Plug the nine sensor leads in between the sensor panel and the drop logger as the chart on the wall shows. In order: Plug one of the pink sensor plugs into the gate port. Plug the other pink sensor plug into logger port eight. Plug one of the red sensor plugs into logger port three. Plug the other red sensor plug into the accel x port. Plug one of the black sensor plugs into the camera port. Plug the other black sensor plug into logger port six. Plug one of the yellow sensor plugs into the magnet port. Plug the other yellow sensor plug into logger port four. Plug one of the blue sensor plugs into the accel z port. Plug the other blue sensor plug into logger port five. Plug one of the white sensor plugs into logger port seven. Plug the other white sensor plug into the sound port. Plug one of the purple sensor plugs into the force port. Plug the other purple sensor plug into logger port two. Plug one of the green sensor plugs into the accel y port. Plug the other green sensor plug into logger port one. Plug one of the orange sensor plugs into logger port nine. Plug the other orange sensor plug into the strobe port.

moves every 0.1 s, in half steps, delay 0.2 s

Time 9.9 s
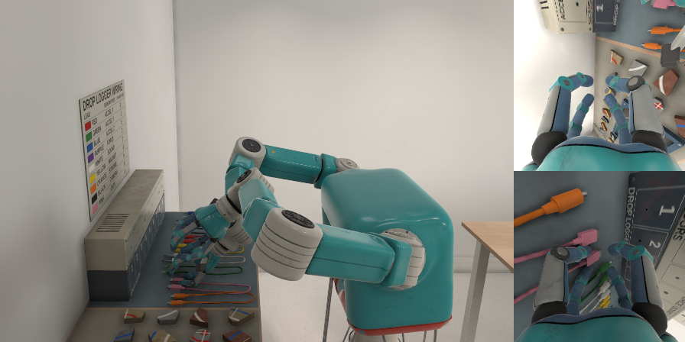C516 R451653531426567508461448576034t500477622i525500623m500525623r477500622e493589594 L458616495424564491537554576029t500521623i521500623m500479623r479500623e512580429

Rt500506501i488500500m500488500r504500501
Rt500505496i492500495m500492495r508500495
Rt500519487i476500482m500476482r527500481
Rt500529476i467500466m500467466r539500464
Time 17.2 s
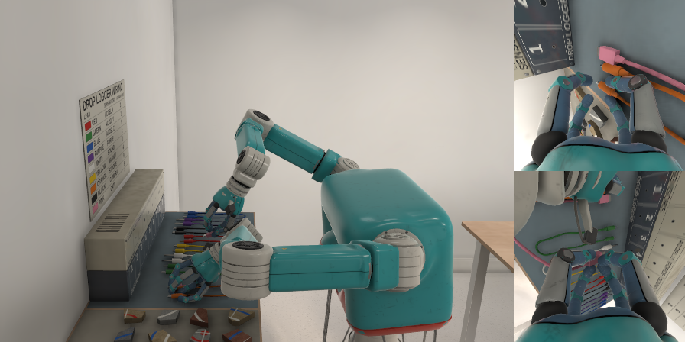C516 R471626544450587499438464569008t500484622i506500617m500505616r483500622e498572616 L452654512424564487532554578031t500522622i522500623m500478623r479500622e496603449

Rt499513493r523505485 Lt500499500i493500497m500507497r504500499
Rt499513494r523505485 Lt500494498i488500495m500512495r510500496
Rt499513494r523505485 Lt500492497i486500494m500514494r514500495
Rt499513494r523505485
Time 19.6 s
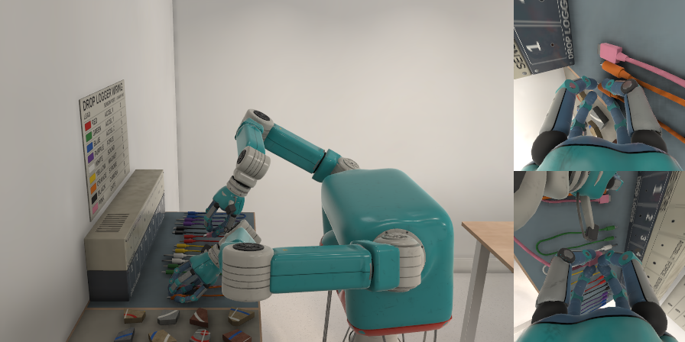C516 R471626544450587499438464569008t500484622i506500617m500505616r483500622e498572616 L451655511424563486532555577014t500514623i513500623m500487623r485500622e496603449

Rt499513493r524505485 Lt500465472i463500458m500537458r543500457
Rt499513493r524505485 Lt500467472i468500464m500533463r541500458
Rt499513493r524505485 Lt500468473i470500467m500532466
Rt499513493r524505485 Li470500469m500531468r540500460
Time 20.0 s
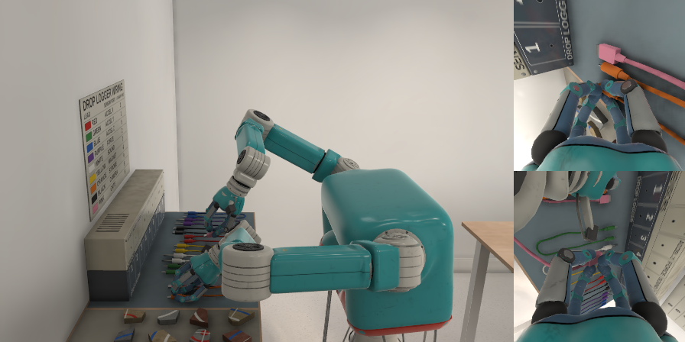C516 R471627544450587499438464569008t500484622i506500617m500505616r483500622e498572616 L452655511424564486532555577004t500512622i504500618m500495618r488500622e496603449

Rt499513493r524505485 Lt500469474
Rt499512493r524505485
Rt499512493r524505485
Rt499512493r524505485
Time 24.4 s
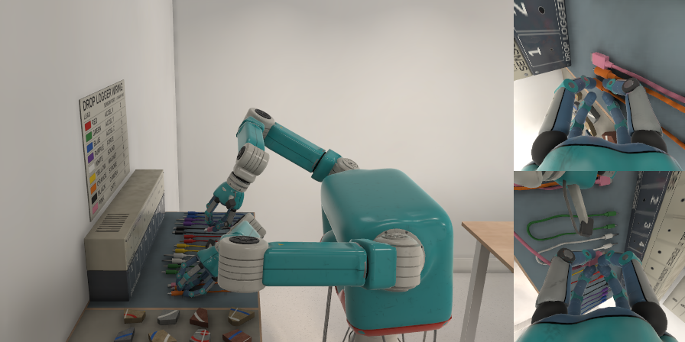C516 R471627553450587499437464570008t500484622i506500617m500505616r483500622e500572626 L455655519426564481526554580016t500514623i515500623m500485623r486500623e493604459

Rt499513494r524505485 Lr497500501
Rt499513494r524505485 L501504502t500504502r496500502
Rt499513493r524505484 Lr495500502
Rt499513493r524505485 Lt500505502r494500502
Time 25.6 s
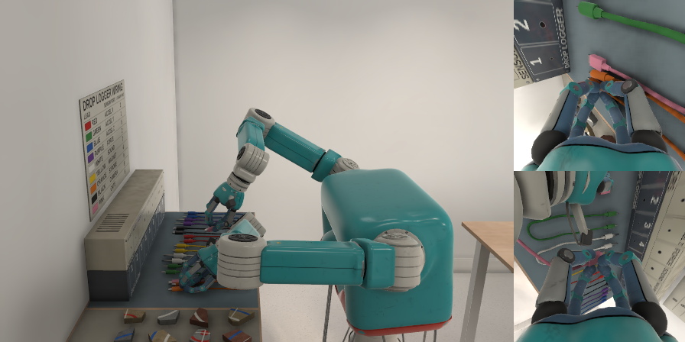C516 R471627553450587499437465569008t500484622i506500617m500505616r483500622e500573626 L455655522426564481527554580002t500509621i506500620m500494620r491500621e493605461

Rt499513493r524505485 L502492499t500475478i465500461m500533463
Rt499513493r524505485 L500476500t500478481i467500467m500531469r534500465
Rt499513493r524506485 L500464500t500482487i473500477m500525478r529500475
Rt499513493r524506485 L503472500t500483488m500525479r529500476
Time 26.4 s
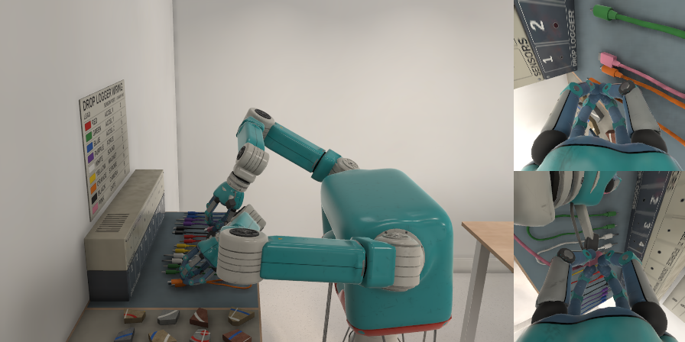C516 R471626553450587499437465570008t500484622i506500617m500505616r483500622e500572626 L455650521426564481527554580000t500507620i505500620m500496619r491500621e493602461

Rt499512494r524506485 Lt500476479i466500464m500532466r536500462
R503498503t499512494r524506485 L502496496t500475477i465500461m500533463r537500459
R502498509t499512493r524506484 L503500476
R501498517t499512493r524506484 L503504461t500477480i467500466m500531468r535500464
R501496528t499513493r524506484 L503512463t500482486i472500475m500526477r530500474
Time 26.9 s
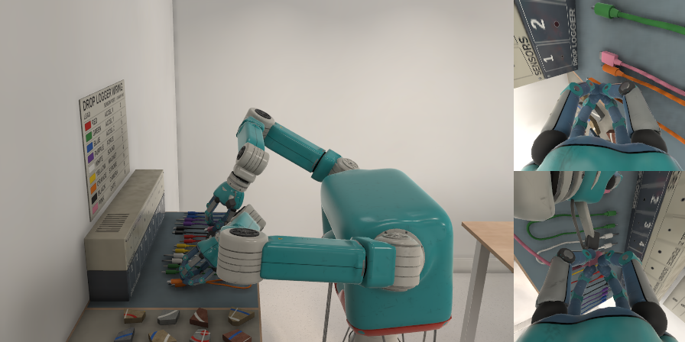C516 R471627554450587499437465569008t500484622i506500617m500505616r483500622e500572626 L455650520426564481526555580000t500507619i505500619m500496619r492500621e493601461

R500496540t499513494r524506485 L502516477t500483487i473500477m500525478r529500475
R499496545t499513494r524506485 L502518490
R502498543t499513493r524506485 L502516493t500483488i474500478m500524479r528500476
R503498534t499513493r524506485 Lt500490493i482500487m500516488r520500485
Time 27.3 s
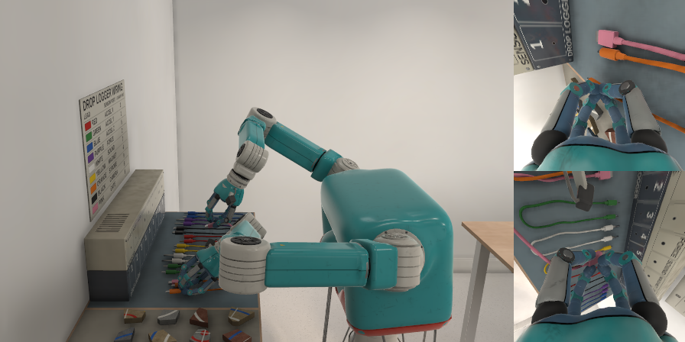C516 R470627562450587499437465570008t500483622i506500617m500505616r483500622e502573635 L456654514426564481527554580000t500507620i505500620m500496619r492500621e495603453

R501496526t499513493r524506485 Lt500503500i500500498m500498499r503500497
R500496513t499513493r524506485 Lt500511503i512500503m500487504r491500502
Rt499513493r524506485 Lt500512504i513500503m500486504r489500502
Rt499513493r524506485 L500494500t500511503r488500502
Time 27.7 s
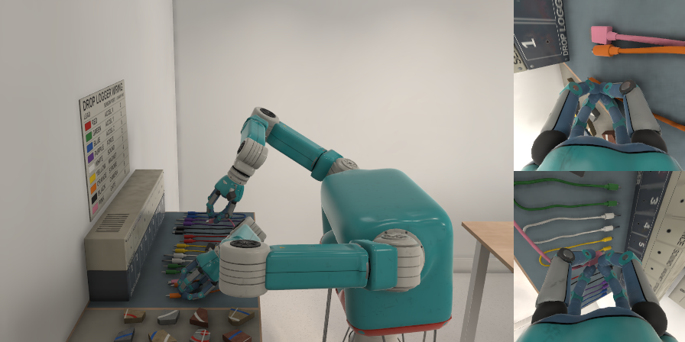C516 R470627568450587499437465570008t500484622i506500617m500505616r483500622e504574640 L456655513426564481527554580005t500511620i508500620m500492620r490500621e495604453

Rt499513493r524506485 L501488502t500507502r492500502
Rt499513493r524506485 L503472500
Rt499513493r524506485 L503454500t500498501i497500500m500503500r502500501
Rt499513493r524506485 L504452505500504500500t500486493i481500490m500519490r519500490
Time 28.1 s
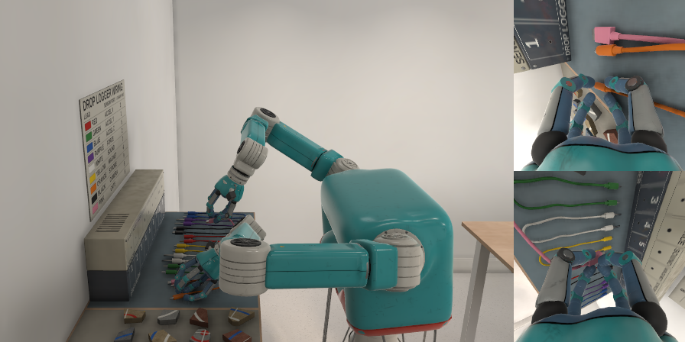C516 R470627568450587499437465570008t500484622i506500617m500505616r483500622e504574640 L456653513426565481527554580025t500520623i518500623m500482623r480500623e495603453

Rt499513493r524506485 L505458509501508502500t500495500i497500500m500503500r505500500
Rt499513493r524506485 L505468509500512500500t500490495i487500494m500513493r514500493
Rt499513493r524506485 L505476509500512500500t500485491i480500486m500521486r521500486
Rt499513493r524506485 L505486506t500498499i498500499m500503499r503500499
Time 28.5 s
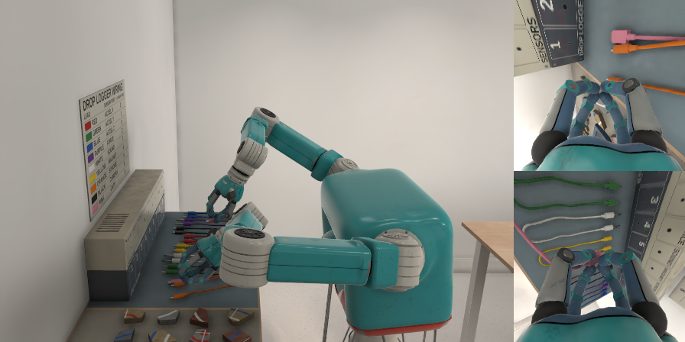C516 R470627568450587499437465570008t500484622i506500617m500505616r483500622e504574640 L456644514425564484530554579008t500512621i509500620m500491620r490500620e496598452

Rt499513493r524506485 L503492503500502500500t500507504i509500505m500491505r491500505
Rt499513493r524506485
Rt499513493r524506485
Rt499513493r524506485 Lm500497501
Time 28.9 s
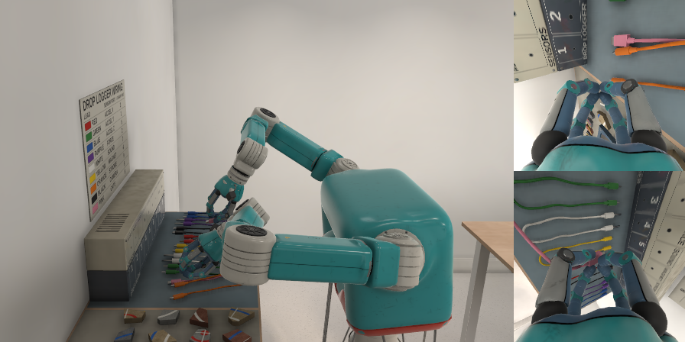C516 R470627568450587499437465570008t500484622i506500617m500505616r483500622e504574640 L456642516425564488533554577009t500512621i510500621m500490621r490500621e496596451

Rt499513493r524506485
Rt499513493r524506485 L501500502
Rt499513493r524506485 L499506514500504500500
Rt499513493r524506485 L496514529500508500500
Rt499513493r524506485 L492522543500512500500
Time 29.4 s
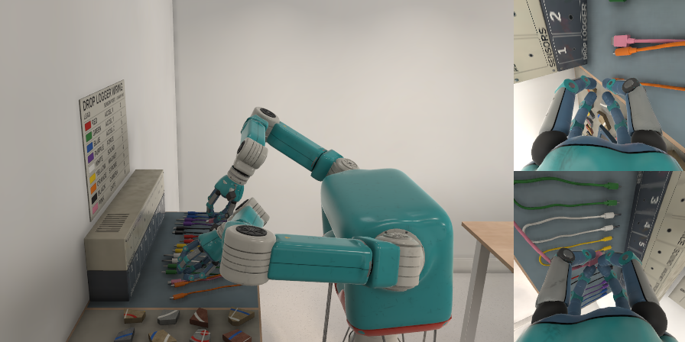C516 R470627568450587499437465570008t500484622i506500617m500505616r483500622e504574640 L456642516424564488534554577017t500515623i515500623m500485623r485500623e496596451

Rt499513493r524506485 L492526546500512500500
Rt499513493r524506485 L496524535500510500500
Rt499513493r524506485 L498518523
Rt499513493r524506485 L499516508
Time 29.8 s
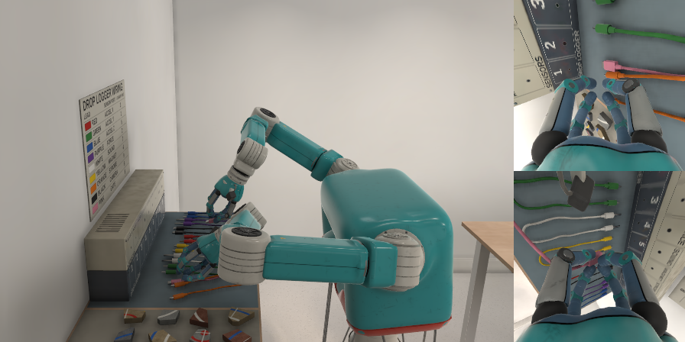C516 R470627568450587499437465570008t500484622i506500617m500505616r483500622e504574640 L454648525424565494540554574017t500515623i515500623m500485623r485500623e494599457

Rt499513493r524506485 L501514502
Rt499513493r524506485 L502512499
Rt499513493r524506485 L503514500
Rt499513493r524506485 L501516502
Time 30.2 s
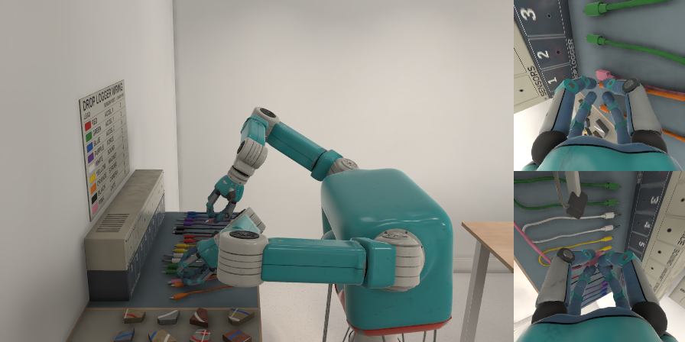C516 R470627568450587499437465570008t500484622i506500617m500505616r483500622e504574640 L454652527424565495541554573017t500515623i515500623m500485623r485500623e494603459

Rt499513493r524506485 L500514500
Rt499513493r524506485 L502510499t500502501
Rt499513493r524506485 L502508499
Rt499513493r524506485 Lt500504502
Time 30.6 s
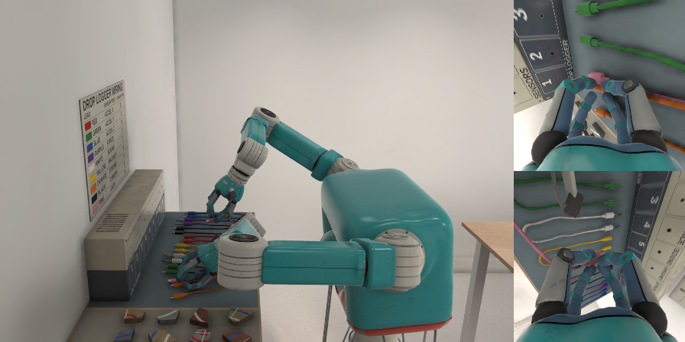C516 R470626568450587499437465570008t500484622i506500617m500505616r483500622e504574640 L454654527423564495541554574014t500512621i515500623m500485623r485500623e493604459

Rt499513493r524506485 Lt500505503
Rt499513493r524506485
Rt499513493r524506485 Lt500506503
Rt499513493r524506485 Lt500500502i495500500m500505500
Rt499513493r524506485 Lt500498502
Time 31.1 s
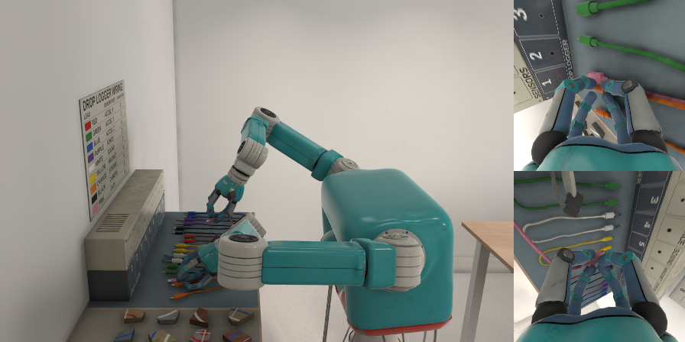C516 R470627568450587499437465570008t500484622i506500617m500505616r483500622e504574640 L454655527423564495541554574014t500512622i515500623m500485623r485500623e493604459

Rt499513493r524506485 L500506500i495500500
Rt499513493r524506485 Lt500499500i497500499m500502499r502500500
Rt499513493r524506485 Lt500494496i491500495m500509495r510500496
Rt499513493r524506485 Lt500493496i491500495
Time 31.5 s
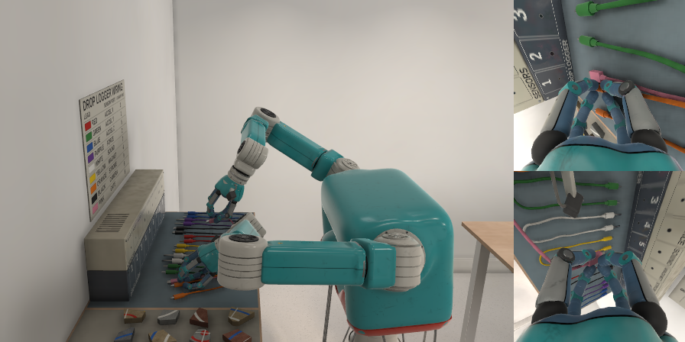C516 R470627568450587499437465570008t500484622i506500617m500505616r483500622e504574640 L454655527424564495541554574008t500511624i510500623m500489623r486500623e493604460

Rt499513493r524506485 Lt500494497
Rt499513493r524506485 Lm500505498r507500497
Rt499513493r524506485
Rt499513493r524506485
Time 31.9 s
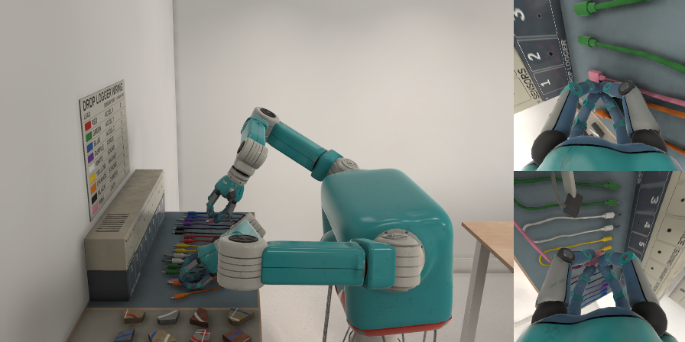C516 R470627568450587499437465570008t500484622i506500617m500505616r483500622e504574640 L454655527424565495541554573003t500509622i507500621m500493621r489500622e493604460

Rt499513493r524506485 L500496500
Rt499513493r524506485 L500482500
Rt499513493r524506485 L502470499
Rt499513493r524506485 L503472500
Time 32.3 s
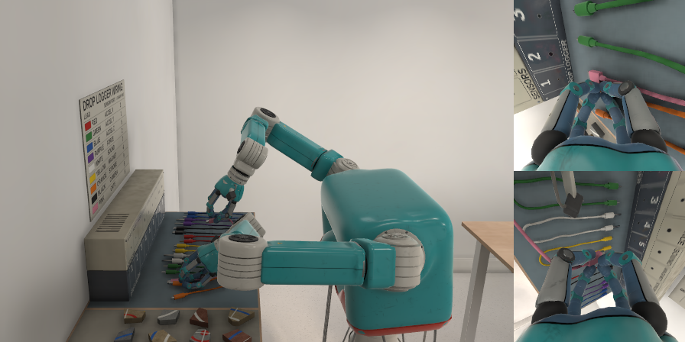C516 R470627568450587499437465570008t500484622i506500617m500505616r483500622e504574640 L454655527424565495541554573003t500509622i507500621m500493621r488500622e493604460

Rt499513493r524506485 L503482500
Rt499513493r524506485 Lt500496498m500505497r507500497
Rt499513493r524506485 Lt500495497i493500496m500507496r508500496
Rt499513493r524506485 Lt500494497i491500496m500508496r510500495
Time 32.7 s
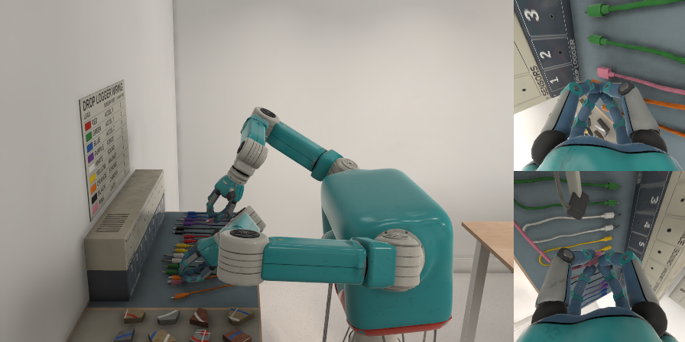C516 R470627568450587499437465570008t500484622i506500617m500505616r483500622e504574640 L454650527424565495541554574002t500508622i507500621m500493621r489500622e494601459

Rt499513493r524506485 Lt500493496i490500495m500509495r511500494
Rt499513493r524506485 L501496502500504500500t500492496i489500494m500510494r512500493
Rt499513493r524506485 L508496506500514500500t500491495i488500492m500511493r513500492
Rt499513493r524506485 L515496511501526502500m500512493r514500492
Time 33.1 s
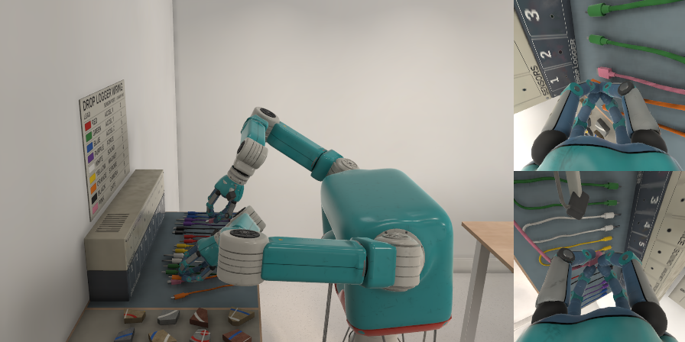C516 R470627568450587499437465570008t500484622i506500617m500505616r483500622e504574640 L454650527424565496542554573001t500508622i506500621m500494621r489500622e494601459

Rt499513493r524506485 L520496517500534500500i488500493m500511493r513500492
Rt499513493r524506485 L522496523500534500500t500492495i489500493
Rt499513493r524506485 L526496528500528500500m500510494r513500493
Rt499513493r524506485 L527500529500520500500
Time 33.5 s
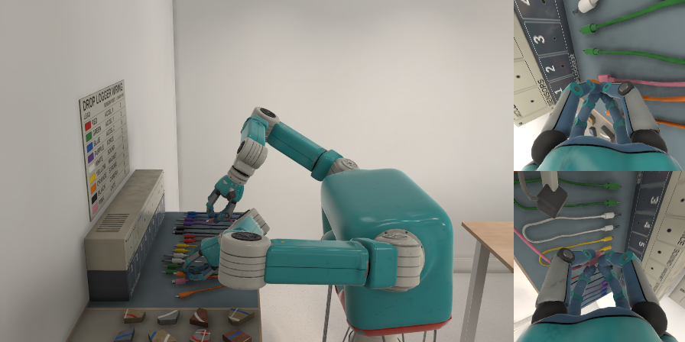C516 R470627568450587499437465570008t500484622i506500617m500505616r483500622e504574640 L458650532425564513557554562001t500508622i506500621m500494621r489500622e495601454

Rt499513493r524506485 L527510529500512500500
Rt499513493r524506485 L524520525
Rt499513493r524506485 L514520514
Rt499513493r524506485 L505516503t500492496i489500494r512500493
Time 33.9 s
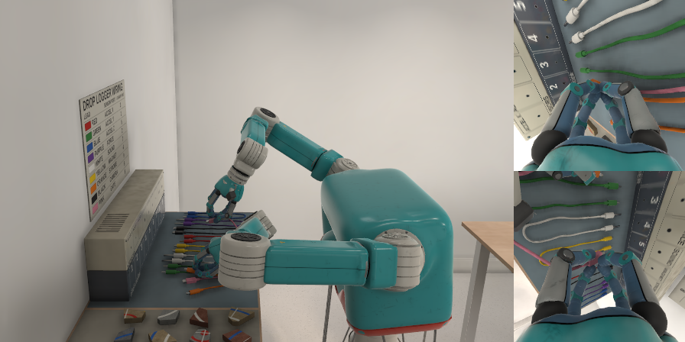C516 R470627568450587499437465570008t500484622i506500617m500505616r483500622e504574640 L463652537427565521563554556001t500508622i506500621m500494621r490500622e494601455

Rt499513493r524506485 L502508499t500497497i495500496m500504497r508500495
Rt499513493r524506485 L502506499t500503500i504500500m500495501r499500499
Rt499513493r524506485 Lt500508501i510500502m500490502r494500501
Rt499513493r524506485 Lt500508501i510500502m500490502r492500502
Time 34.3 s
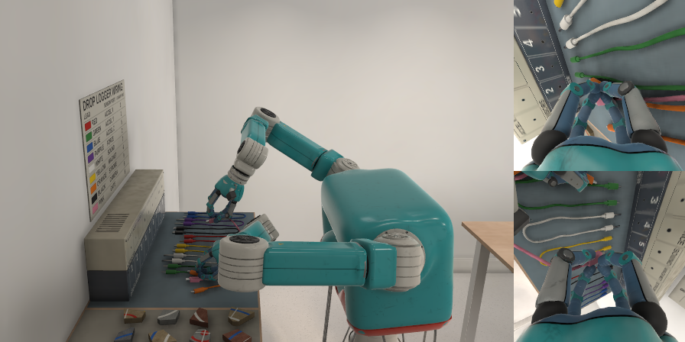C516 R470626568450587499437465570008t500484622i506500617m500505616r483500622e504574640 L464654538426564521563554556002t500509622i506500621m500494621r491500622e494604457

Rt499513493r524506485 Lt500508502r490500503
Rt499513493r524506485 Lt500505501r488500504
Rt499513493r524506485 Lr487500504
Rt499513493r524506485 Lt500504501r486500504
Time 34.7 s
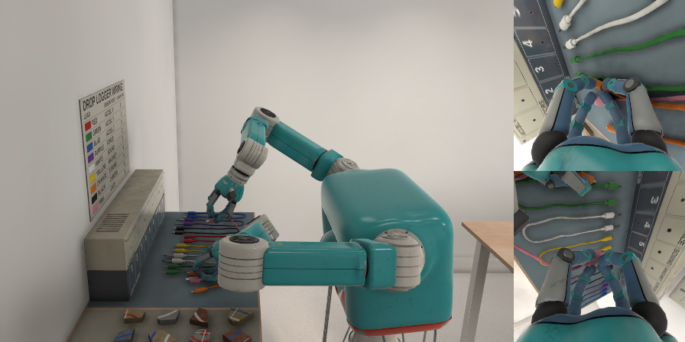C516 R470627568450587499437465570008t500484622i506500617m500505616r483500622e504574640 L464654538426564521563554556018t500516622i516500623m500484623r490500620e494604457

Rt499513493r524506485 L500504497r486500504
Rt499513493r524506485 L500502497r485500505
Rt499513493r524506485 Lr484500505
Rt499513493r524506485 L500496497t500502501r485500505
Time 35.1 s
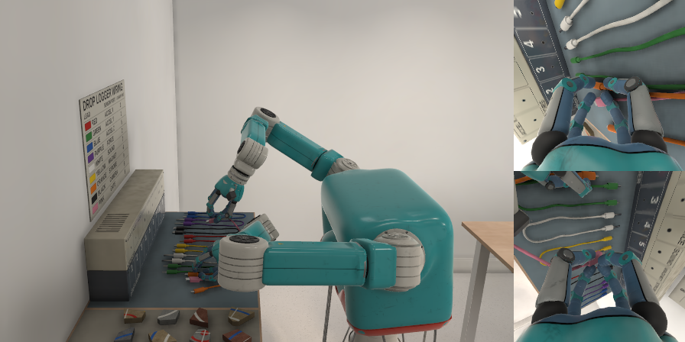C516 R470627568450587499437465570008t500484622i506500617m500505616r483500622e504574640 L464654539426564521563554556021t500518623i517500623m500483623r488500621e494604458

Rt499513493r524506485 L500476497
Rt499513493r524506485 L500460497t500499500r488500504
Rt499513493r524506485 L502468499t500498500r497500501
Rt499513493r524506485 Lr507500498
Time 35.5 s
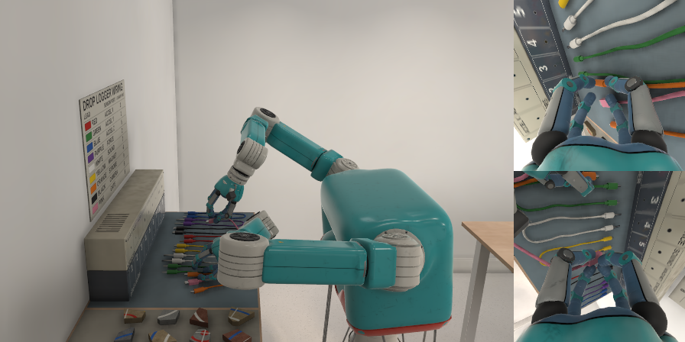C516 R470627568450587499437465569008t500484622i506500617m500505616r483500622e504574640 L464651538427565521563554556023t500520624i517500623m500483623r475500625e494602457

Rt499513493r524506485 Lt500498500r510500497
Rt499513493r524506485
Rt499513493r524506485 Lr505500499
Rt499513493r524506485
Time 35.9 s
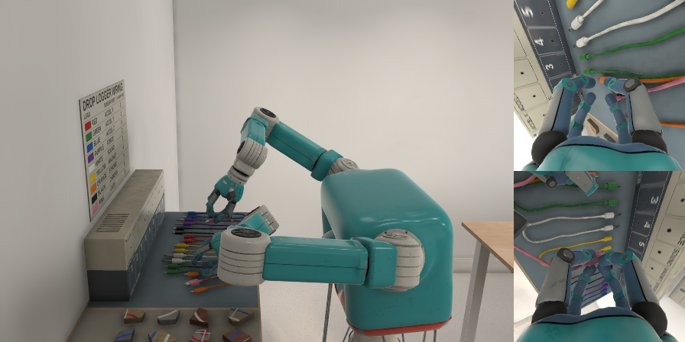C516 R470627568450587499437465570008t500484622i506500617m500505616r483500622e504574640 L464649538427565521563554556021t500517623i517500623m500483623r480500624e494600457

R503498500500502500500t499513493r524506485 L502496499500498500500t500505500i505500500m500495500r496500500
R507498505499508496500t499513493r524506485 L503494495500492500500t500507500i506500500m500494500r494500500
R512500508498514491500t499513493r524506485 L505492490500486500500
R516500513497522487500t499513493r524506485 L507490484500478500500t500503500r497500500
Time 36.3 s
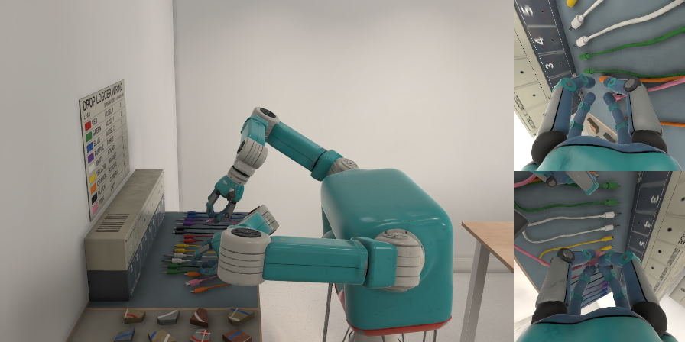C516 R470627568451587500438465570008t500484622i506500617m500505616r483500622e504574640 L464648538426565520562554557024t500519623i519500623m500481623r481500623e494600457

R520500514497528481500t499513493r524506485e502492496 L507486478500470500500
R520502514496530480500t499513493r524506485 L509484474500464500500
R520502514497528481500t499513493r524506485 L511484472500462497500
R519502513499524483500t499513493r524506485 L509486474500462497500e499480524
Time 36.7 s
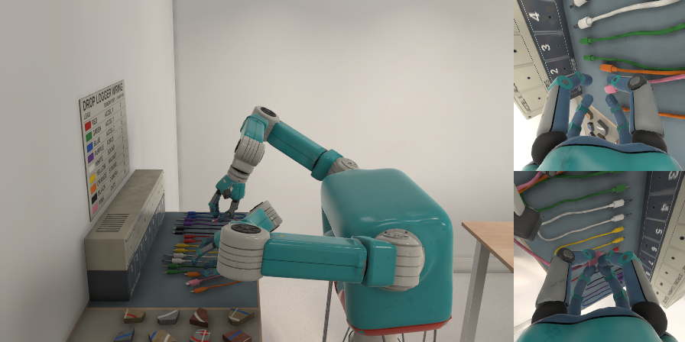C516 R474627571461592506448473581008t500484622i506500617m500505616r483500622e504573640 L465646533424565506551554567033t500523623i523500623m500477623r477500623e494599460

R513500510498520488500t499513493r524506485e500502500 L509484474499464498500e504460526
R508498506499512493500t499513493r524506485e501500502 L508484472499464498500e505450525
R505498503499506496500t499513493r524506485 L509484474502464499500e511448525
Rt499513493r524506485 L507486478502470499500e511456522
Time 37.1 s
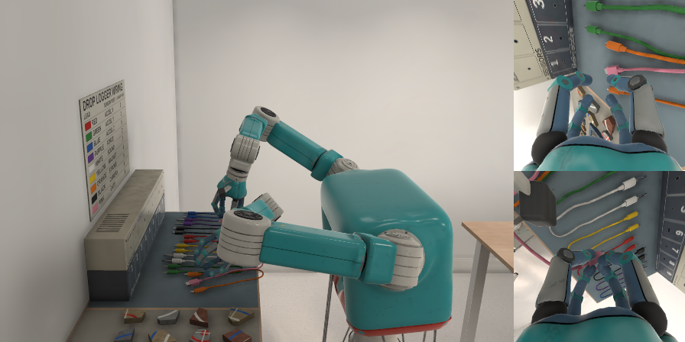C516 R478628573473596510461480590008t500484622i506500617m500505616r483500622e504573640 L467643526428566481528553580033t500523623i523500623m500477623r477500623e495591466

Rt499513493r524506485 L507490484499478498500e510464518
Rt499513493r524506485 L504494492499488498500e508474512
Rt499513493r524506485 L502496499500496500500e505484506
Rt499513493r524506485 L502498499e503492500
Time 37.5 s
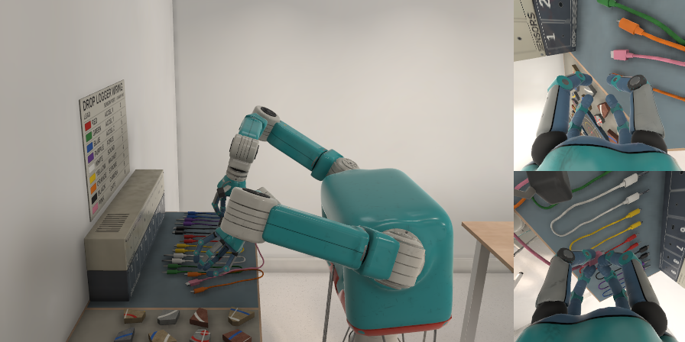C516 R478628574474596510462480590008t500484622i506500617m500505616r483500622e504573640 L468642522432567470514553584033t500523623i523500623m500477623r477500623e496584470

Rt499513493r524506485
Rt499513493r524506485
Rt499513493r524506485
Rt499513493r524506485 L500498503t500502500i503500500m500497500r497500500
Rt499513493r524506485 L492508515500498500500e502494524
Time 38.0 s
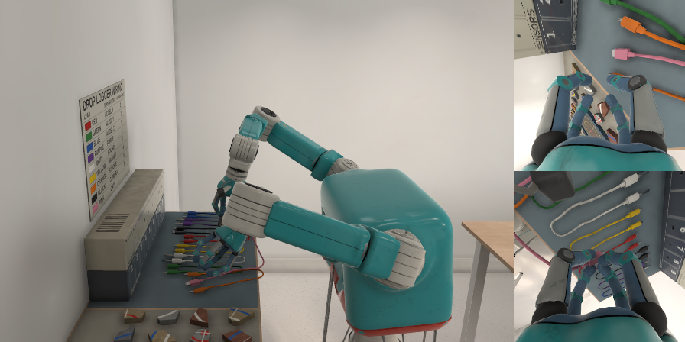C516 R478628574474596510462480590008t500484622i506500617m500505616r483500622e504573640 L468642522432567469514553584033t500523623i523500623m500477623r477500623e497582470

Rt499513493r524506485 L481518527500494500500e502494540
Rt499513493r524506485 L474524535500494500500e498512547
Rt499513493r524506485 L474532535500494500500e495524544
Rt499513493r524506485 L481532521e495526531
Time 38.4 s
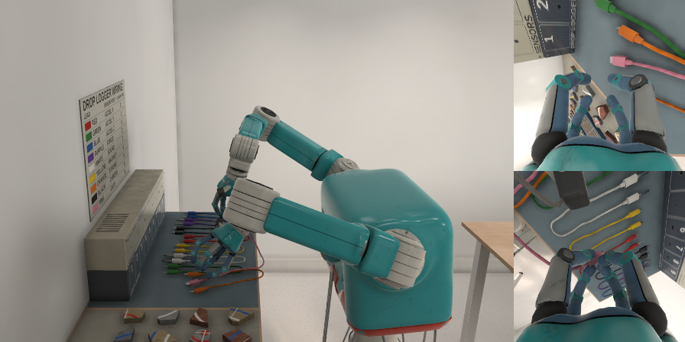C516 R478628574474596510462480590008t500484622i506500617m500505616r483500622e504573640 L465645526433567467511553584037t500525623i525500623m500475623r474500623e497582478

Rt499513493r524506485 L491526508
Rt499513493r524506485 L497522500
Rt499513493r524506485 L500520497
Rt499513493r524506485 L499510498
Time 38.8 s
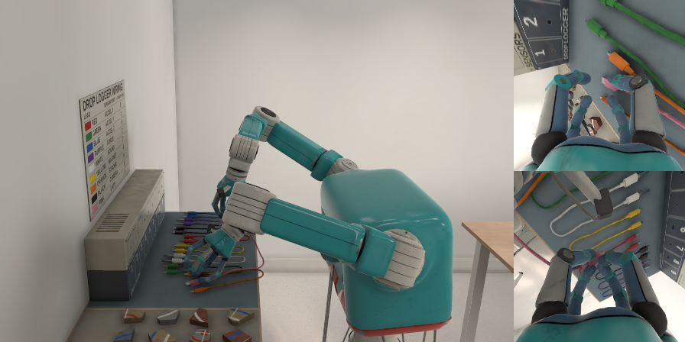C516 R478628574474596510462480590008t500484622i506500617m500505616r483500622e504573640 L461652530434567466510553584038t500525623i526500623m500474623r474500623e496587482

Rt499513493r524506485 L500506497t500502500
Rt499513493r524506485
Rt499513493r524506485 Lt500504501r497500501
Rt499513493r524506485
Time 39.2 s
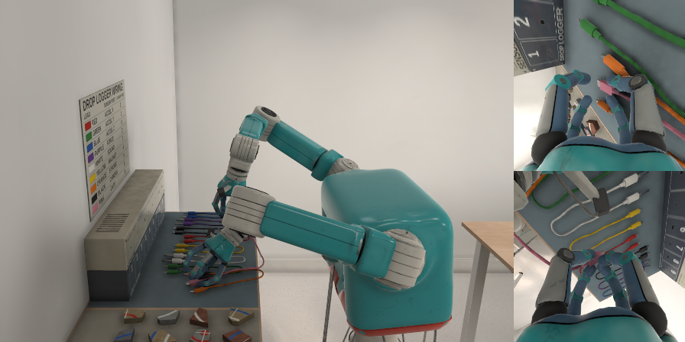C516 R478628574474596510462480590008t500484622i506500617m500505616r483500622e504573640 L461653529434567466510553584036t500523623i526500623m500474623r476500622e496588482

Rt499513493r524506485 Lt500505501r496500501
Rt499513493r524506485 L502504499t500506502r495500502
Rt499513493r524506485 L502506499
Rt499513493r524506485 L502510499t500499502i495500500m500505500r502500501
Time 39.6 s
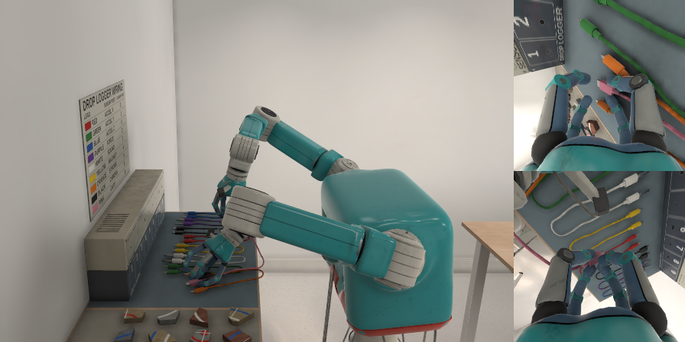C516 R478628574474596510462480590008t500484622i506500617m500505616r483500622e504573640 L461653529434567466510553585036t500523622i526500623m500474623r477500622e496588482

Rt499513493r524506485 Lt500491501i488500500m500512500r510500501
Rt499513493r524506485 L500512500t500490501i488500500r510500501
Rt499513493r524506485 Lt500497501i487500500m500512500r502500501
Rt499513493r524506485 Lt500491496i487500494m500513494r513500494
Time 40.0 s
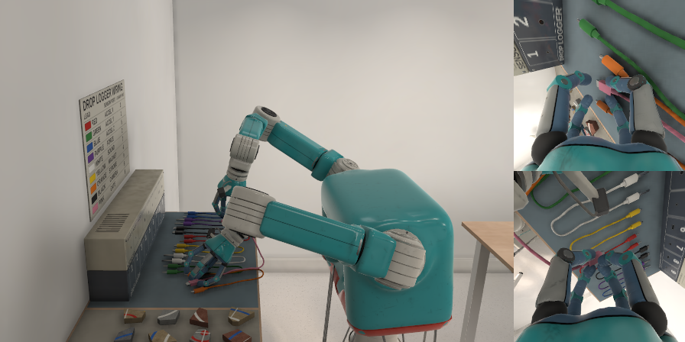C516 R478628574474596510462480590008t500484622i506500617m500505616r483500622e504573640 L461654530434567466510553585024t500518623i520500624m500480623r482500623e496588482

Rt499513493r524506485 L500508497t500478486i472500479m500528480r531500479
Rt499513493r524506485 Lt500468475i464500462m500536463r542500461
Rt499513493r524506485 Lt500467473m500531466r543500457
Rt499513493r524506485 Lt500468474i471500470m500530469
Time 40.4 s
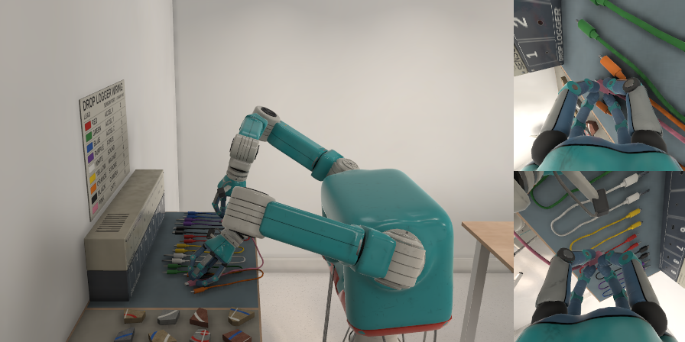C516 R478628574474596510462480590008t500484622i506500617m500505616r483500622e504573640 L461654530434567466510553584009t500516623i506500619m500494619r483500623e496588482

Rt499513493r524506485 Lt500470475i472500471r543500458
Rt499513493r524506485 Lt500470476
Rt499513493r524506485
Rt499513493r524506485
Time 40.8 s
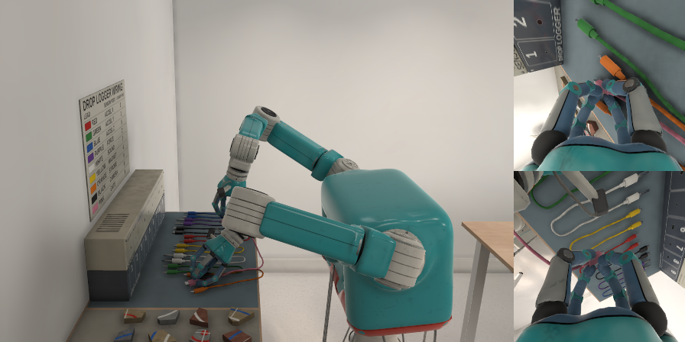C516 R478628574474596510462480590008t500484622i506500617m500505616r483500622e504573640 L461654530434567466510553584006t500514621i504500617m500495617r483500623e496588482

Rt499513493r524506485
Rt499513493r524506485
R500496500t499513493r524506485 L502502499
R496492498501496504500t499513493r524506485 L503492500
R492486496501490510500t499513493r524506485 L504476499
R488480495500484516500t499513493r524506485 L503456497t500473480i474500475m500527474r541499462
R484474493501478520500t499513493r524506485 L503446495501502502500t500478486i480500483m500522482r537499471
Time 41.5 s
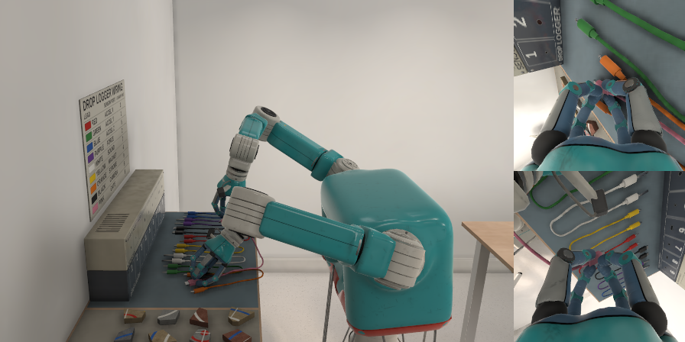C516 R477628573472596510460479589008t500484622i506500617m500505616r483500622e505573640 L461654530434567466510553584005t500513621i504500617m500495617r483500623e496587482

R481470493501476523500t499513493r524506485 L502444487500506500500t500484491i486500490m500515489r530499479
R478470493501476523500t499513493r524506485 L502438480500508500500t500488494i491500494m500510493r526499484
R478470493500476521500t499513493r523506485 L502436480500508500500t500487493m500511493r526499483
R478472493500476521500t499513493r523506485 L500434482500508500500r527498483
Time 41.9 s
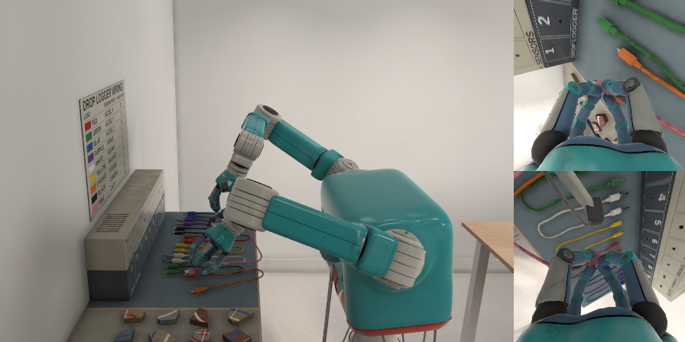C516 R472622572457590504450472582008t500484622i506500617m500505616r483500622e506571642 L461642528433567468512553584007t500514622i504500617m500494618r483500623e498579476

R479472494501476523500t499513493r524506485 L500434484500508500500i490500493r526498483
R479472494501476523500t499513493r524506485 L501434486500508500500r526498483
R478470493501476523500t499513493r524506485 L501436486500508500500r526498483
R476472494501476523500t499513493r524506485 L501436486500508500500r526498483
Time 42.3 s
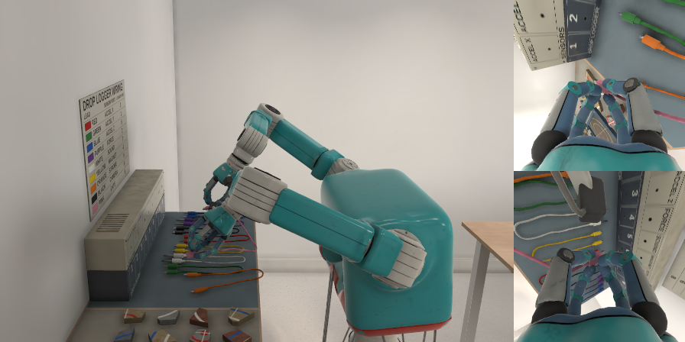C516 R467617570444583496441464573008t500484622i506500617m500505616r483500622e508571644 L461630524431567472517552584008t500515622i505500617m500494618r483500623e501573470

R479474494501476523500t499513493r524506485 L502430480498510501500r526498483
R480474496501478520500t499513493r524506485 L500428479498510501500r526498483
R486478496500484516500t499513493r524506485 L501450483500506500500r526498483
R492486496501490510500t499513493r524506485 L501474492r527498483
